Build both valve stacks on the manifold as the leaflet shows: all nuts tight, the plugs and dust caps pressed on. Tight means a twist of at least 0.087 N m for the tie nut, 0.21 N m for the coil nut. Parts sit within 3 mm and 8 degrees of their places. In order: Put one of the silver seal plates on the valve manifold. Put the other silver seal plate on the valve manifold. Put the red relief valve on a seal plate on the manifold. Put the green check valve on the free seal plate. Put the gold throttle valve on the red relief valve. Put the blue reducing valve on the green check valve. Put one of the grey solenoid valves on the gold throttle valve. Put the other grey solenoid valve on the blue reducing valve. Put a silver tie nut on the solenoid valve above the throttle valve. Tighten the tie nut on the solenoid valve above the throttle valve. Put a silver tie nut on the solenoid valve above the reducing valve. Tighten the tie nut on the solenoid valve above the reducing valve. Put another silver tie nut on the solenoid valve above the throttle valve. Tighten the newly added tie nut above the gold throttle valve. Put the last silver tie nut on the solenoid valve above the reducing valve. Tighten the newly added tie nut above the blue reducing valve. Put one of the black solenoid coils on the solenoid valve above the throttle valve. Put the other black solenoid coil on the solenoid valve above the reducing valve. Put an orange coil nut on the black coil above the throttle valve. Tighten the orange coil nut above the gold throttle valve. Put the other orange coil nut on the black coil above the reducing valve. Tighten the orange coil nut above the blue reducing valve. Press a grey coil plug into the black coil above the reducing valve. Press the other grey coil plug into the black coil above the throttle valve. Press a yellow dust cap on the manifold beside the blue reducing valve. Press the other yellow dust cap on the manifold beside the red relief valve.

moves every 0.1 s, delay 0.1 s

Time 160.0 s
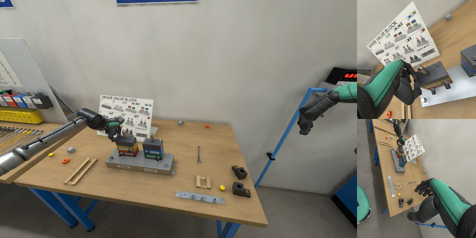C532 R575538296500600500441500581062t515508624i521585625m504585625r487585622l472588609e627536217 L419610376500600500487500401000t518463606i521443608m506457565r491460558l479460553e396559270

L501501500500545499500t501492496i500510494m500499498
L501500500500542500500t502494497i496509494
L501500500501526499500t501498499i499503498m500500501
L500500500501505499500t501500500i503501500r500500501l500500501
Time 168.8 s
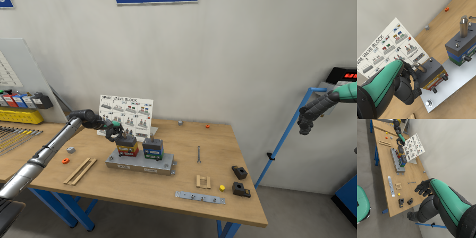C532 R575538296500600500441500581062t515508624i521585625m504585625r487585622l472588609e627536217 L419610376500600499454499411000t518463606i518443607m507455563r490458557l478459552e407571273

L500500500501522499500t500498499i500502499m500501500r500500501
L500500499501498499500t500501500i500499500m500501501l500501501
L499501498499472500500t500502500i500498500e494521484
L499501498499454500500t500503501i500498500
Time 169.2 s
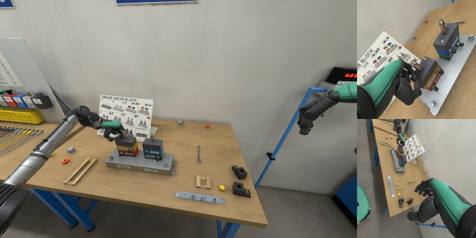C532 R575538296500600500441500581062t515508624i521585625m504585625r487585622l472588609e627536217 L419611376500600499452499412001t517464606i518441607m507456564r490458557l478459552e408572274

L499500498500445500500t500503500i500498500
L500499499500443500500t500506501i499494500m500500502r500501502l501500501
L501500499500442500500t500505501i499494500m500500506r500500503l501501504
L501500500500442501500t500496500i499499500m499500510r500501508l501502507
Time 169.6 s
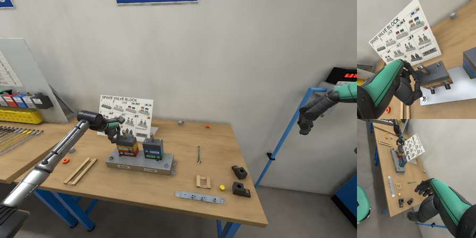C532 R575538296500600500441500581062t515508624i521585625m504585625r487585622l472588609e627536217 L419611375501600500530500405009t517470607i518435608m507457566r490459559l479460554e410579270

L502500500499442501500t500495500i500499500
L502499500499443501500
L502499500499446501500t500498500
L502499500499454501500t500501499i500502499
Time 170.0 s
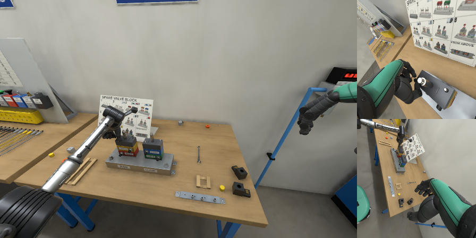C532 R575538296500600500441500581062t515508624i521585625m504585625r487585622l472588609e627536217 L419610375501600501589500455006t517466607i518434608m506457574r490460566l479461560e425575280

L502499499499475501500t502494496i501509497m500500498r500500498l500499498
L501500499499499500500t503486491i503515492m501500497r500500497l501500497
L499501500499523500500t503482489i504517490m501500497l501500497
L498500500499539500500t502484491i502512493m500500497r500500497l501500497
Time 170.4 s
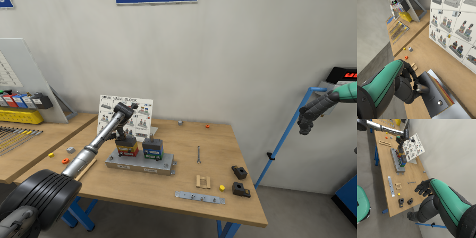C532 R575538296500600500441500580062t515508624i521585625m504585625r487585622l472588609e626536217 L419610375500600501593500463000t517463604i519441605m507457571r490460563l479461557e427574282

L498500500500545500500t503483491i503514494m500500497r500500497e464517476
L498500501500547499500t503483490i503514493m500500497l500500498
L498501501500547499500i503515492m500500497r500500497l500500498
L498501501500547500500t503483488i503515491m500500497l500500498
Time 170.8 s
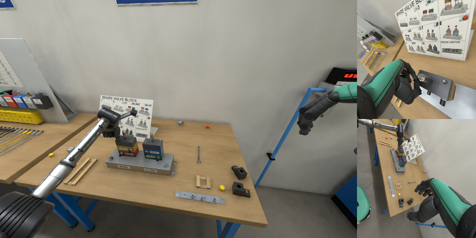C532 R575538296500600500441500581062t515508624i521585625m504585625r487585622l472588609e627536217 L419610376500600500551500414000t517462606i518441606m507457568r490460560l479461554e414579273

L499501501500547500500m500500497r500499497l500499498
L499501501500548499500
L500501501500548499500m500499498l500499499
L500501501501547499500t503484489i502515491m500499498r499499499l500499499
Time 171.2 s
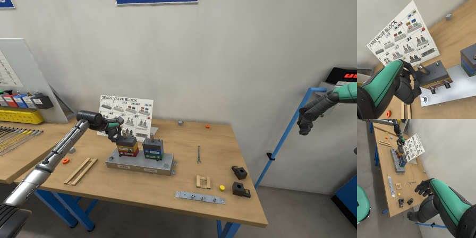C532 R575538296500600500441500581062t515508624i521585625m504585625r487585622l472588609e627536217 L419610376499600499487499401000t518462605i519441606m507456565r491459557l479460552e408577270

L501501501501547499500
L501500501500543499500
L501500500500527499500t503485490i502514492m500499499r500499499l500499499
L501500500i502513492
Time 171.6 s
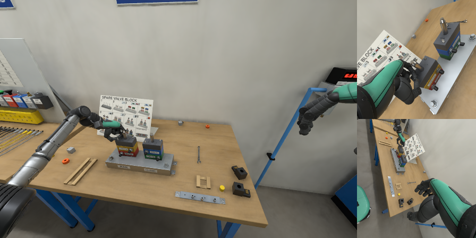C532 R575538296500600500441500581062t515508624i521585625m504585625r487585622l472588609e627536217 L419611376500600499437499422000t518462605i519441606m507455563r490458557l478459551e411568277

Lt503486490r500499499
hold
Lt502490494i502509495
L501500499500497500500t501497499i501503499
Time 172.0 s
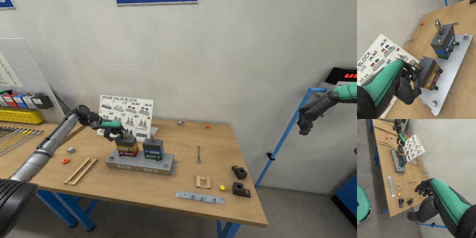C532 R575538296500600500441500581062t515508624i521585625m504585625r487585622l472588609e627536217 L419611376500600499436500423000t517462605i519441606m507455562r490457556l478458551e411568278

L502500499501490500500t500501500i500499500
L502500499500472501500i499498500e494524482
L501500499500455501500t500502500i499497500
L500500499500445500500t500503501i499497500
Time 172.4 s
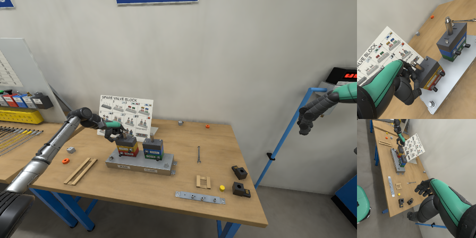C532 R575538296500600500441500580062t515508624i521585625m504585625r487585622l472588609e627536217 L419611376499600499467499405002t517464606i518440606m507455562r490457556l478458551e409576272

L500500499500443500500t500507500i499496500m500501502r500501502l500501501
L501500499500442500500i499496501m500501506r500502504l500502504
L501499500500442501500t500497500i500501501m500502512r500502510l501503509
L501499500500442501500t500496500i500503501
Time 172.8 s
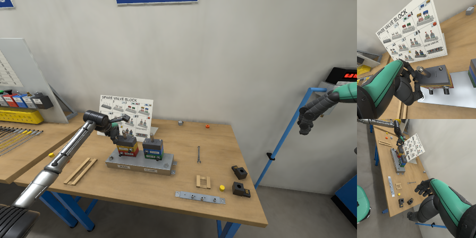C532 R575538296500600500441500581062t515508624i521585625m504585625r487585622l472588609e627536217 L419611375501600500547499412009t517470606i518436607m507456569r490459561l478461555e414581272

L501498500499442501500t500496501i500504501
L501498500499445501500t500498500i500504500
L502498500499452502500i500505500
L501499499499473502500t501500500
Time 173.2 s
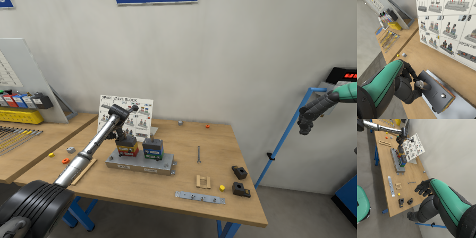C532 R575538296500600500441500581062t515508624i521585625m504585625r487585622l472588609e627536217 L420611375501600500595499469001t517465607i518441608m507457574r490460566l479462560e430573283

L500499499500497501500t501498498i501504498m500500499r500500499l500499499
L499500500500521500500t502490494i503511493m500500497r500500497l500500498
L499500500500537500500t502485491i504515490l501500497
L500499500500544500500t501487492i502514491m500500497r500500497l501499497
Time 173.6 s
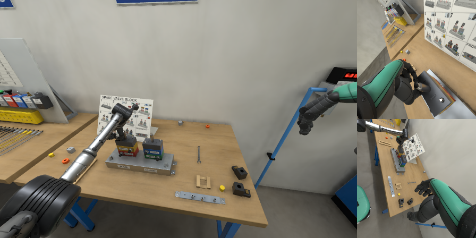C532 R575538296500600500441500580062t515508624i521585625m504585625r487585622l472588609e627536217 L420611375500600500587500450000t518463605i520443607m507457572r490460564l479461558e426577280

L500499500501546500500t502486492i502515490m500500497r500500497l501499497
L500499500501547500500t502484491i504517490m500500497r500500497e468508479
L500499500501547500500m500500497r500500497l500500498
L500499500500546499500t502486491i503516490m500500497r500500497l500500498
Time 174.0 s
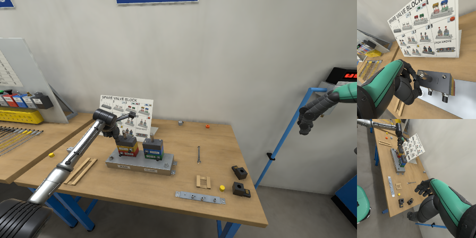C532 R575538296500600500441500581062t515508624i521585625m504585625r487585622l472588609e627536217 L419611376499600500537500407000t518463606i518442608m507457569r490460560l479460555e414581271

L501499500500546499500t502487492i503515491m500500497l500500498
L501499500500547499500t502489493i503513492m500500497r500499497l500499498
L501499500501547499500t501490494i502512493m500500497l500499498
L501499500501546499500t501490495m500499498
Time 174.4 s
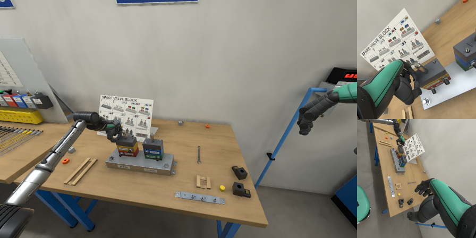C532 R575538296500600500441500581062t515508624i521585625m504585625r487585622l472588609e627536217 L419611376499600500472500404000t518463606i518442608m507457565r490459557l479459552e409577271

L502499500501543499500t501493496i502509495
L502498500500525499500t501498499i501503499m500500501
L501498499500502499500t500501500i500499500r500500501l500500501
L500499498499476500500t500501500
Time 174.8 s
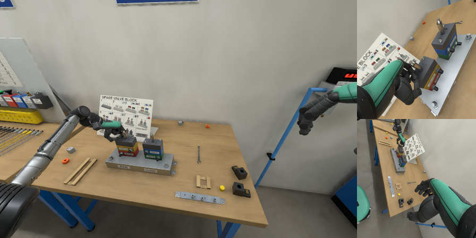C532 R575538296500600500441500581062t515508624i521585625m504585625r487585622l472588609e627536217 L419611376500600500440500420000t517464606i519442608m507456565r490459557l478459552e411571276

L500500498499456501500t500502500i499497500
L500500498500446501500t500503501
L500500499500443500500t500506501i499494499m500500502r500501501l500501501
L500500500500443500500t500505500i499493499m500500505r500500503l501502503
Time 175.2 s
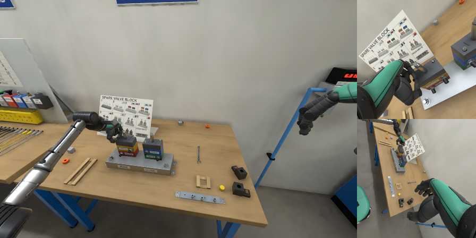C532 R575538296500600500441500581062t515508624i521585625m504585625r487585622l472588609e627536217 L419611376500600500505500400005t517467607i518438608m507457565r490459558l478459553e409579270

L501500500500442500500t500499500i500500499m499500509r500501508l501501507
L501500499499442501500t500495500i500499500
L501500499499442501500t500495500l500500504
L501499500499445501500t500496500
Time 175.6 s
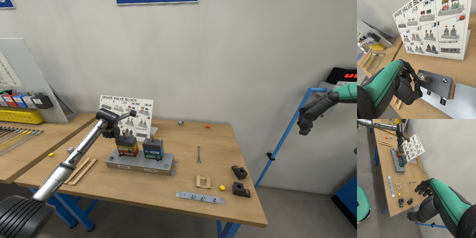C532 R575538296500600500441500581062t515508624i521585625m504585625r487585622l472588609e627536217 L419611375501600501577500436005t517466607i518435608m506457574r490460566l479461559e421579277

L502499500499450501500t500499500
L502499499499470501500t500502499i500502499
L501499499498494501500t501496496i501508497m500500498r500499498l500500498
L498501499499519501500t502488492i503515493m501500497r500500497l501500497
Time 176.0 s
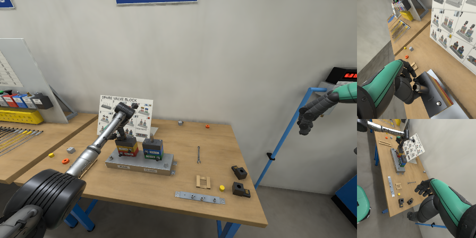C532 R575538296500600500441500580062t515508624i521585625m504585625r487585622l472588609e626536217 L420611375500600500597500475004t517465605i518437607m506457574r490460565l479461559e432572284

L498500500500537500500t503482489i504518490m501500497e469522479
L498501499500545500500t500502501i500500501m500500502r500500502l500500501
L498501500500547500500t501494498i501506498m500500501r499500500l500500501
L498501500500547500500t502487493i503513494m500500498r499499498l500499498
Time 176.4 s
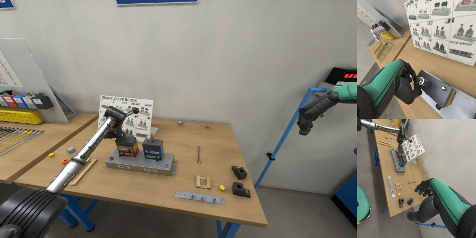C532 R575538296500600500441500580062t515508624i521585625m504585625r487585622l472588609e627536217 L420611376499600500567501426000t518463604i519441606m506457573r490460565l479461558e419580275

L499500500500547499500t502484491i503515492r500500497
L500501501500547499500t502483490i501516491m500500497r500500497
L500501501500546499500t503482489i498516490m500500497r500500497l501499498
L499501500500546500500t504482489m500500497l500499498
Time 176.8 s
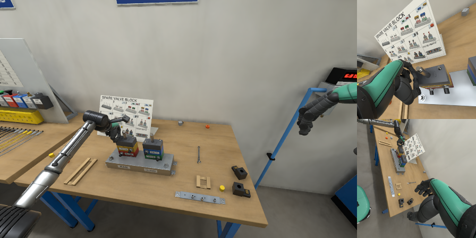C532 R575539296500600500441500581062t515508624i521585625m504585625r487585622l472588609e627536217 L420611376499600500507500400000t516462605i519441607m507457569r490460561l479460555e410580270

L499501501501547499500m500500497r500499497l500499498
L499501501501547499500t504483490i503517490m500500497r500499497l500500498
L500501501500544499500t503487492i502513492
L500500501500527499500t501495497i501505497m500500501r500500501l501500500
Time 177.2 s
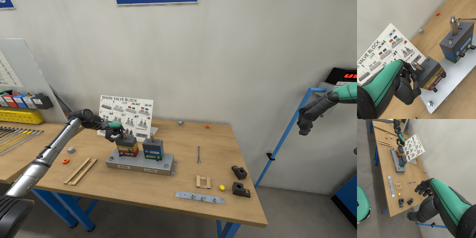C532 R575538296500600500441500581062t515508624i521585625m504585625r487585622l472588609e627536217 L419611376499600500445500417000t517462605i520441607m507457565r490459557l478459552e410572275

L501500500500505499500t500501500i499500500l500500501
L501500499500479500500t499502500i496498500
L499501499499458500500t500502500i499497500l500500501
L500501498499447500500t500502501i499497500
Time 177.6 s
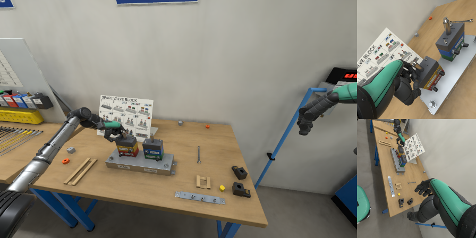C532 R575538296500600500441500581062t515508624i521585625m504585625r487585622l472588609e627536217 L419611376500600500464500407001t516464605i519440607m507457567r490459559l478459553e409576272

L500500499500443500500t500506502i499494500m500500501r500501501l500500501
L501500500500442501500t501506501i499494501m500500504r500501503l500500502
L501500500500442501500t501501501i499500501m500500507r500501507l501502506
L501500500499442501500t502495500i500504501
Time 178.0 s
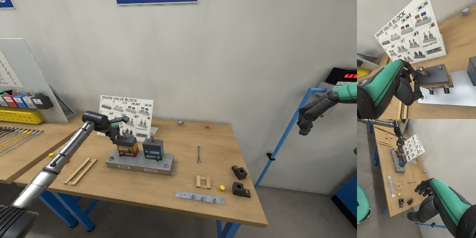C532 R575538296500600500441500581062t515508624i521585625m504585625r487585622l472588609e627536217 L419611375501600500543500410009t517470606i518434608m507457571r490460562l478460556e414581271

L501499499499442501500t501495500i500505500
L502499499499445501500t501496500i501505500l500500501e539478531
L502499500499449501500t500499500i501505500
L501498500499468501500
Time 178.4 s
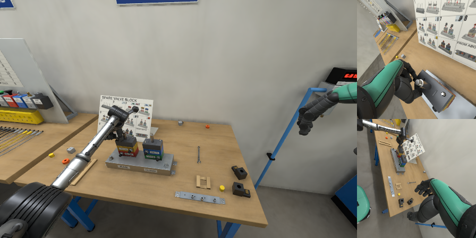C532 R575539296500600500441500580062t515508624i521585625m504585625r487585622l472588609e627536217 L420611375501600501594499466001t518465607i519441608m507457574r490460566l479461560e429573282

L501499499499492501500t500502498i500502498
L499500499499517501500t501494495i501509494m500500498r500499498l500500498
L499500499499535501500t502486491i503515489m500500497r500500497
L499499499500544500500t502483490i504517488m500500497r500500497l501500497
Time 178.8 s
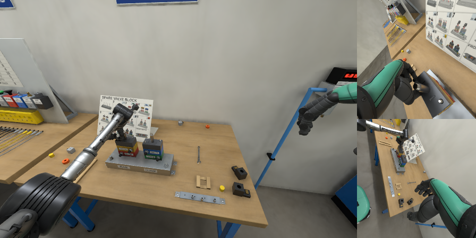C532 R575539296500600500441500580062t515508624i521585625m504585625r487585622l472588609e627536217 L420611375500600500592500460000t518464605i518443607m507457573r490460565l479461559e429573282

L499499499500546500500i504518488m500500497r500500497
L500499500500547500500i504518489m500500497r500500497l501499497e467509478
L500499500500547499500t502484491m500500497r500500497
L500500500500547499500t502485492i504516490m500500497r500500497l500500498
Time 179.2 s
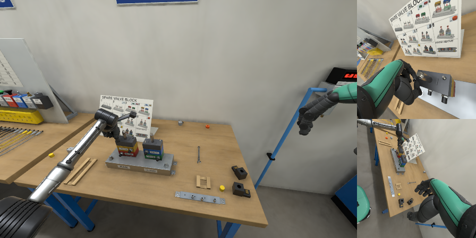C532 R575538296500600500441500581062t515508624i521585625m504585625r487585622l472588609e627536217 L419611376499600500540500408000t518463605i518442608m507457568r490460561l479460555e413580271

L500500500501546499500t501487492i503515490m500500497r500500497l500500498
L500500500501546499500t501488493i503514491m500500497l500500498
L501500500500546499500t501490494i503513492m500500497r500499498l500499498
L501499500500547499500i502512493m500499498
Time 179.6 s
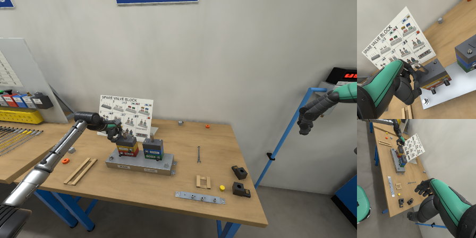C532 R575538296500600500441500581062t515508624i521585625m504585625r487585622l472588609e627536217 L419611376499600500476500403000t518463605i518443608m507457565r490460558l479460553e408577271

L501499500501546499500t501491495m500499498r499499498l500499499
L501499500501532499500m500499499r499499499l500499499
hold
L501499499500503500500r500498499l500499499
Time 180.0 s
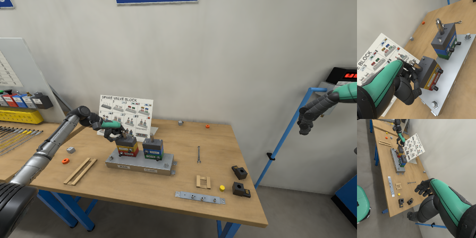C532 R575538296500600500441500581062t515508624i521585625m504585625r487585622l472588609e627536217 L419611376500600500436500423000t518464605i519443608m507455563r490459557l478459551e411569277

Lt501491495i501511494
hold
Lt501492496i502510494
hold
L500498499500498499500t501495498i501506497
